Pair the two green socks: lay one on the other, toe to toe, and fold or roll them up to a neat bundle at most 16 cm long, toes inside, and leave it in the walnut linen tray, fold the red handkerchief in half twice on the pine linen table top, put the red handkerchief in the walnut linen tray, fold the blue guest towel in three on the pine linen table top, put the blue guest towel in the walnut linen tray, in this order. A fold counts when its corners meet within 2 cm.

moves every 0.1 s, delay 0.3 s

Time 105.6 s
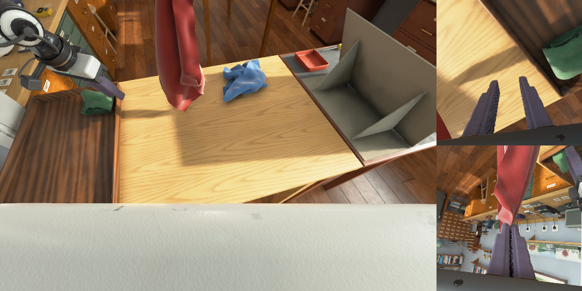C560 R475519360434547559433498426002e586514298 L413599355509594533405498531032e372539269 E500560

hold
hold
hold
hold
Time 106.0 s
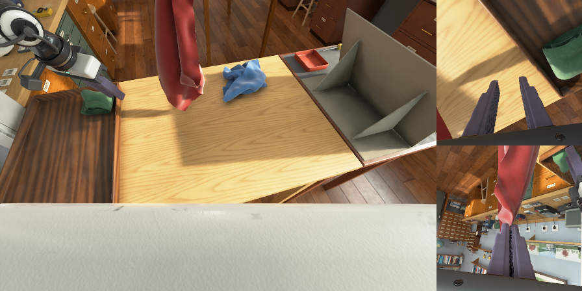C560 R475519360434547559433498426002e586514298 L413599355509594533405498531032e372539269 E500560

hold
hold
hold
hold
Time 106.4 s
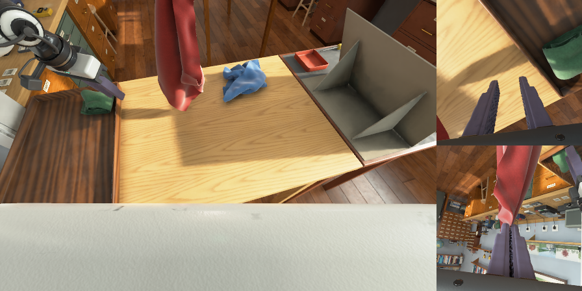C560 R475519360434547559433498426002e586514298 L413599355509594533405498531032e372539269 E500560

hold
hold
hold
hold
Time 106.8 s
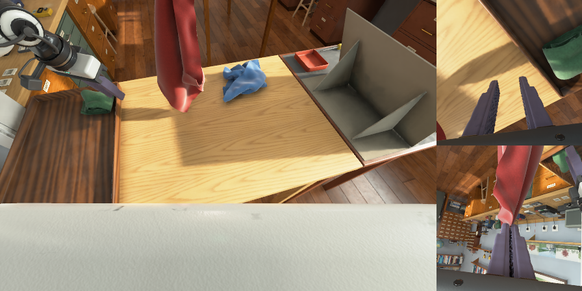C560 R475519360434547559433498426002e586514298 L413599355509594533405498531032e372539269 E500560

hold
hold
hold
hold
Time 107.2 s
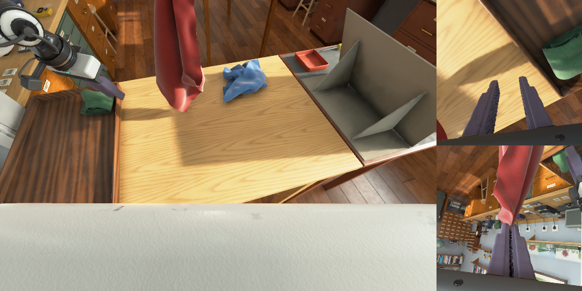C560 R475519360434547559433498426002e586514298 L413599355509594533405498531032e372539269 E500560

hold
hold
hold
hold
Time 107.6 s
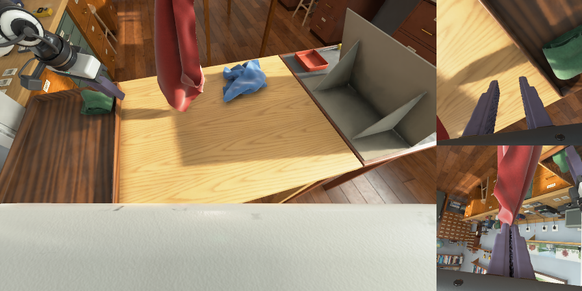C560 R475519360434547559433498426002e586514298 L413599355509594533405498531032e372539269 E500560

hold
hold
hold
L507497496503502499505
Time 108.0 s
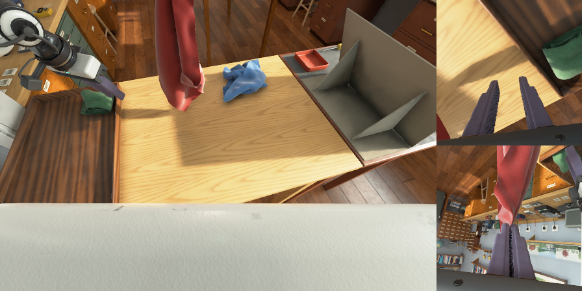C560 R475519360434547559433498426002e586514298 L413599355509594533405498531032e372539269 E500560

L514494492507503497504
L517492491508503497500
L516492492507504497503
L517493493507504497500
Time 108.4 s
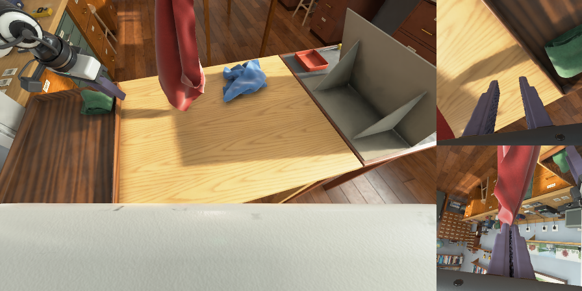C560 R475519360434547559433498426002e586514298 L415599354511593535406499533032e371539268 E500560

L517493493507504497505
L517493492507504496500
L516493491508504496500
L517493490508504497500
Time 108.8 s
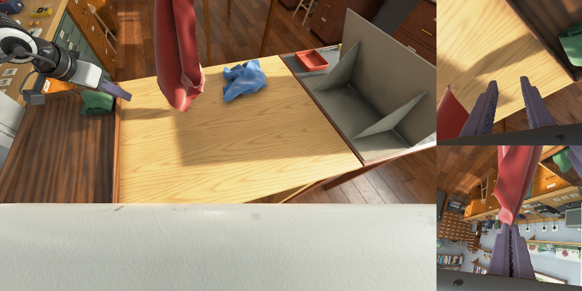C560 R475519360434547559433498426002e586514298 L422596350517588545407499538037e368539262 E500560

L517493490507504497504
L516492491507504497500
L516493491507504497500
L517493491507503496500
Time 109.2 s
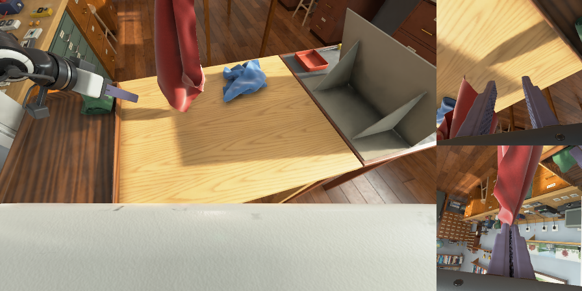C560 R475519360434547559433498426002e586514298 L430593346524581554410498543046e365539256 E500560

L518493491507504496505
L517493491507504497500
L516493491507504497500
L510496494
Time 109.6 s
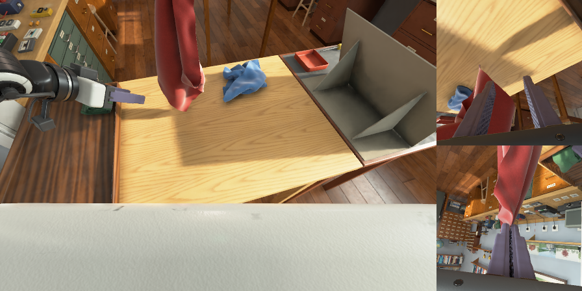C560 R475519360434547559433498426002e586514298 L437590342531573561412498548051e364539251 E500560

hold
L500500501501500500500
hold
hold
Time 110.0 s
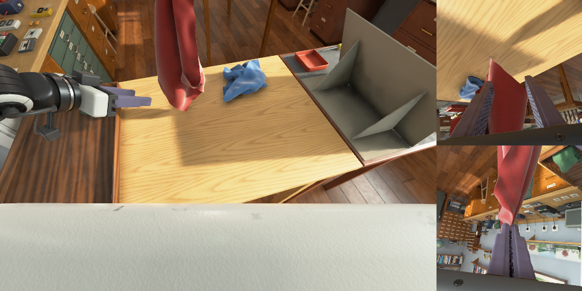C560 R475519360434547559433498426002e586514298 L442588339536567565414497551050e363539248 E500560

hold
L504497497500502500510
L509495494500505500520
L511493492500506500500
L511493493500505500515
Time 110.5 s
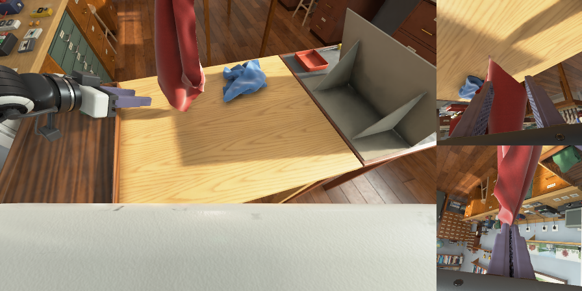C560 R475519360434547559433498426002e586514298 L442588339536567565414497551050e363539248 E500560

L511493493500505500500
L511493492500506500510e501495502
Re500503502 L511493492499506500500
L510493492500506500510
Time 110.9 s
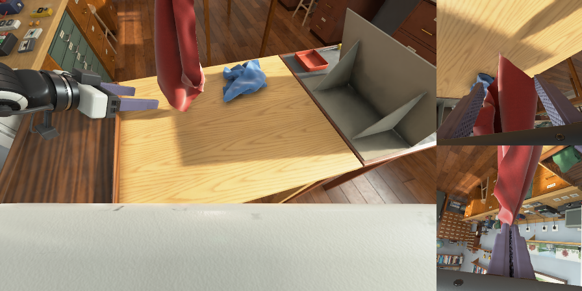C560 R475519360434547559433498426002e586514298 L446585336541567562419496558080e363538248 E500560

L511494492500506500500
L510494492500505500500
R500500500 L506495495
L502498499
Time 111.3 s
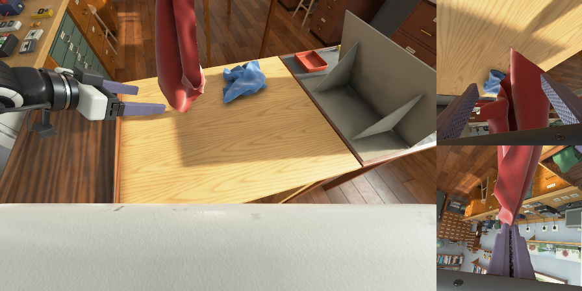C560 R475521360434547559433498426002e586515298 L451583333546567558424496565100e363537248 E500560

hold
hold
hold
hold
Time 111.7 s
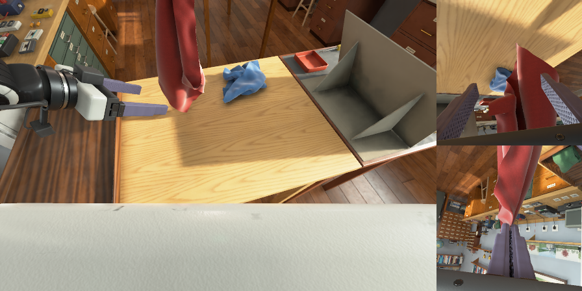C560 R475520360434547559433498426002e586516298 L453581331548567556426496568100e363537248 E500560

R500497500 L501505504501500499493
R500494500 L503510508502500497485
R500492500 L504512509503500497500
R500491500 L504511509504499498478
R500491500 L503511509503499498500
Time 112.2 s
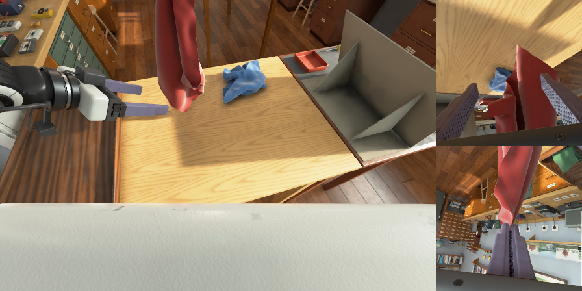C560 R475520360434547559433498426002e586515298 L453583332549566557426497568100e363537249 E500560

R500491500 L503511510503500497489
R500491500 L503512510503500497500
R500492500 L503512509503499497493
R501492499 L504511509504499497500
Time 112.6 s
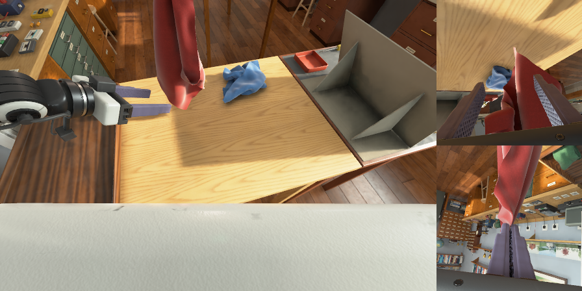C560 R475516360434547559433498426002e585513298 L455588336551561560426496567070e364540251 E500560

R501492499 L504512509504499498492
R500491500 L504512509503499498500
R500492500 L503511509503499497493
R500492501 L502511509503500497500
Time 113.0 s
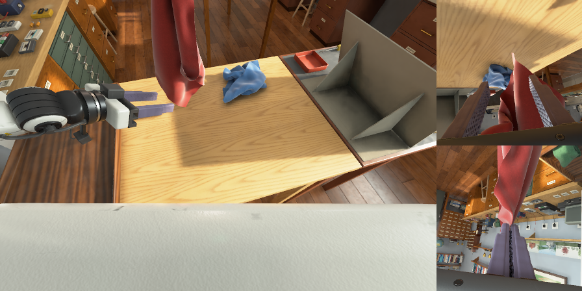C560 R475512360434547559433498426002e584512298 L456593341553556564425496566055e365543252 E500560

R499493501 L503511509503500498492
R499495500 L503512509503499498500
R500498500 L502511508503499497500
L502506505
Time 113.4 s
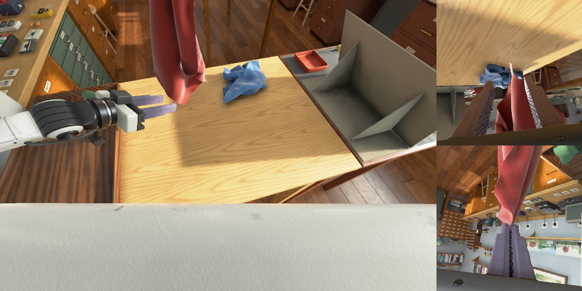C560 R475509360434547559433498426002e584510298 L458599345555551566425496566040e366548254 E500560

hold
L500500500
hold
hold
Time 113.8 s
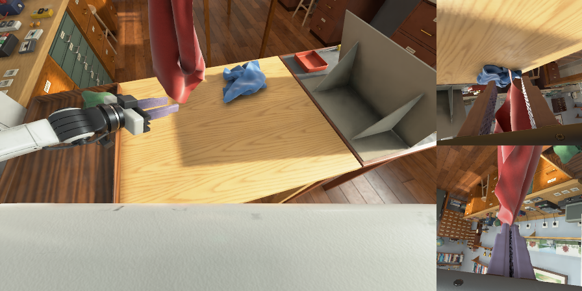C560 R475508360434547559433498426002e583509298 L459602347556547568424496565040e368552256 E500560

L502503504
L506506508
L508508511
L509510512
L510510512
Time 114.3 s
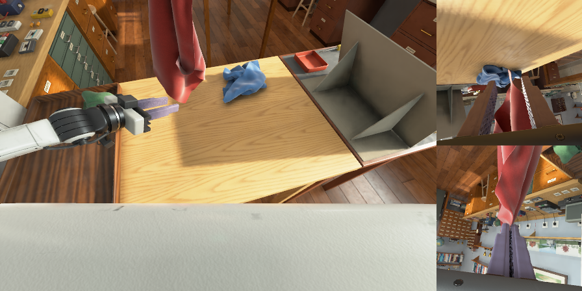C560 R475508360434547559433498426002e583509298 L459603348556547568424496565040e368553256 E500560

L511510513
L510510512
L509509510
L507506508
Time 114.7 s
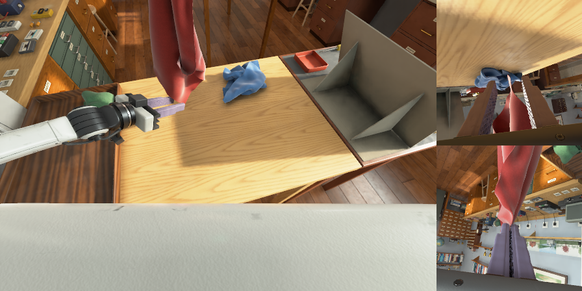C560 R475508360434547559433498426002e583509298 L463607353556547568424496565040e372557261 E500560

L504504505
L502502503
hold
L500500500
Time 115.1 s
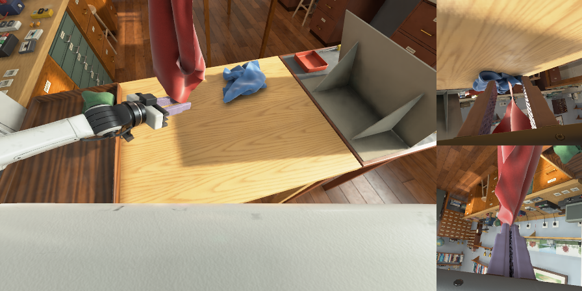C560 R475508360434547559433498426002e583509298 L467611357556547568424496565040e376561266 E500560

L500500499500500500492
hold
L500500500
hold
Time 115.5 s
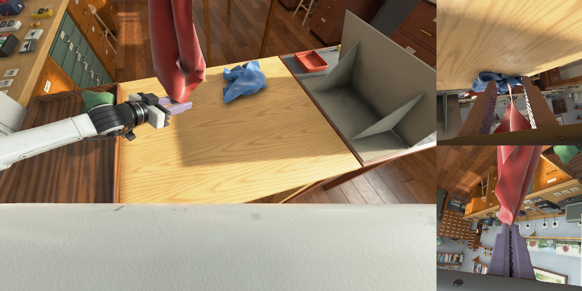C560 R475508360434547559433498426002e583509298 L468611358556547568424496565040e376562267 E500560

hold
hold
L500500500500500500492
hold
L500500500500500500492
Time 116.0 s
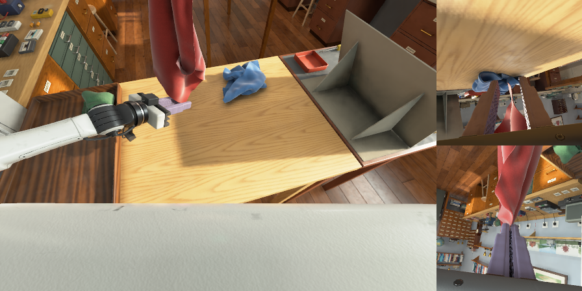C560 R475508360434547559433498426002e583510298 L468611358556547568424496565032e376562266 E500560

hold
L500500500500500500493
hold
L500500500500500500492
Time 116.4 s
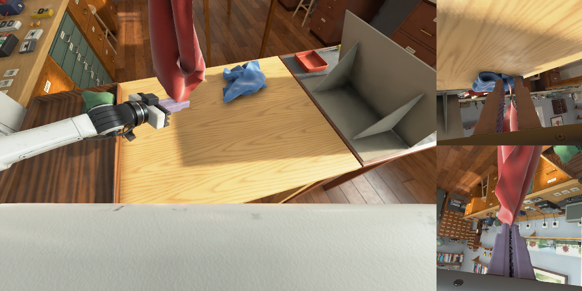C560 R475508360434547559433498426002e583510298 L468611358556547568424496565016e376562266 E500560

hold
hold
hold
hold
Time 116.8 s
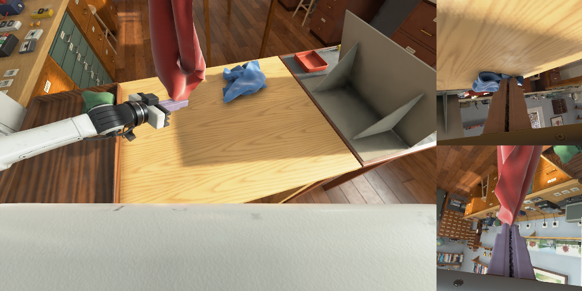C560 R475508360434547559433498426002e583509298 L468611358556547568424496565002e376562266 E500560

hold
hold
hold
hold
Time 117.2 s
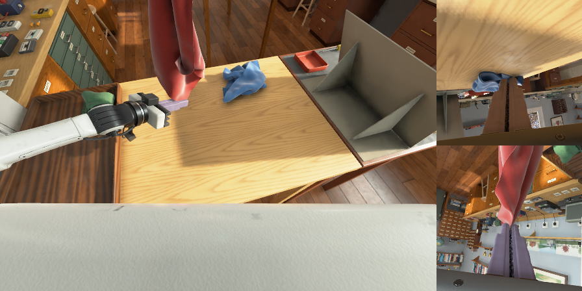C560 R475508360434547559433498426002e583509298 L468611358556547568424496565002e376562266 E500560

hold
hold
hold
hold
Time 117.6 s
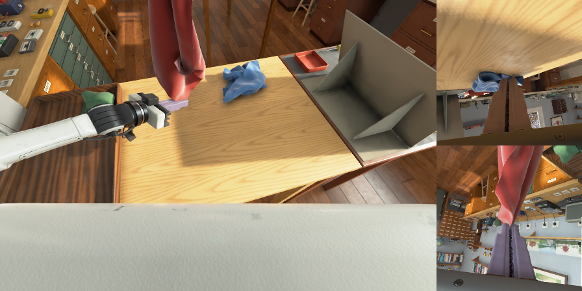C560 R475508360434547559433498426002e583509298 L468611358556547568424496565002e376562266 E500560

hold
hold
R507502500499500499500 L495497499499499501500
R515504499498500498500 L490495498498499502500
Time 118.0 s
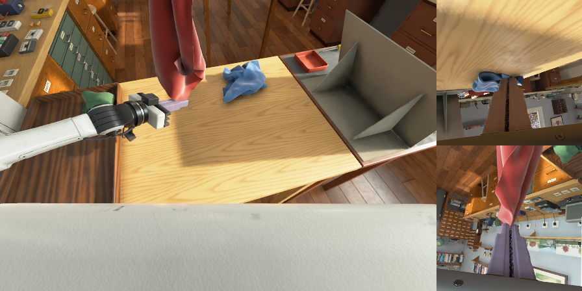C560 R475508360434547559433498426002e583509298 L468611358556547568424496565002e376562266 E500560

R520505499498500498500 L487494497497499502500
R522506500498500498500 L485492497497498502500
R523507500497500497500 L483491496497498503500
R525508499497501497500 L482492495497499503500
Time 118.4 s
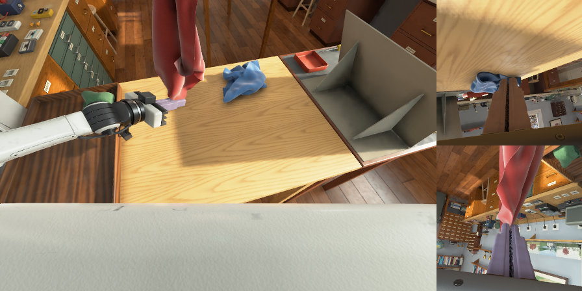C560 R479509360435549558433498426002e585510297 L465610358554549568423496564002e375560266 E500560

R526508499498501497500 L481491495497499502500
R527508500498500497500 L481490496497499502500
R526509500497500498500 L483490496496499502500
R525509500497501498500 L485490496497499502500
